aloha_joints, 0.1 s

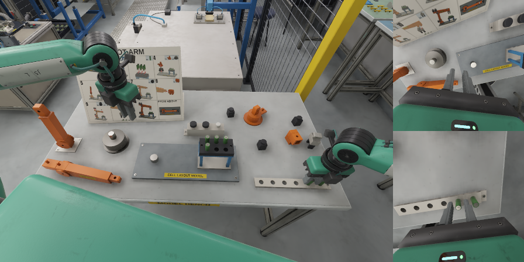R joints 76 58 -99 118 73 -76 47, 475 -274 35, 0 -1 -100, 26 -97 1, 27. L joints 92 74 -92 126 -90 89 -138, 448 347 193, 0 0 -100, -18 -98 0, 20. Torso joints 660. Base. Head 17 52. Camera 126 22 623, 59 18 -79, 29 -96 0
[1.608, 1.286, -1.604, 2.200, -1.564, 1.559, -2.408, 0.18, 1.335, 1.018, -1.730, 2.059, 1.281, -1.320, 0.827, 0.24, 0.660, 0.000, 0.000, 0.000, 0.296, 0.906]

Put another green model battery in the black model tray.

[1.609, 1.285, -1.604, 2.200, -1.564, 1.559, -2.407, 0.18, 1.334, 1.022, -1.730, 2.064, 1.274, -1.315, 0.830, 0.00, 0.660, 0.000, 0.000, 0.000, 0.294, 0.906]
